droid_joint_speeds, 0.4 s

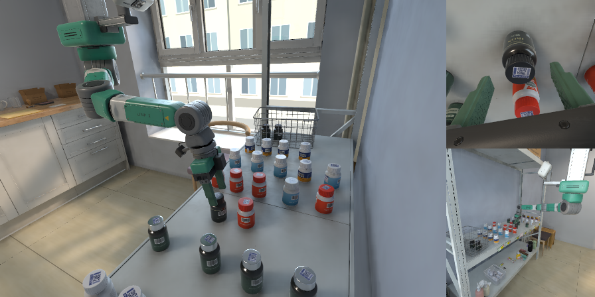R joints 47 81 -89 53 83 -74 -4, 658 -223 90, 20 3 -98, -17 98 0, 70. Torso joints 157. Base. Camera 927 -676 457, -43 81 -40, 89 45 -6

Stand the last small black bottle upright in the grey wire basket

[-0.04, -0.12, -0.01, -0.11, -0.07, 0.10, -0.06, 0.36, 0.000, 0.000, 0.000, 0.000]
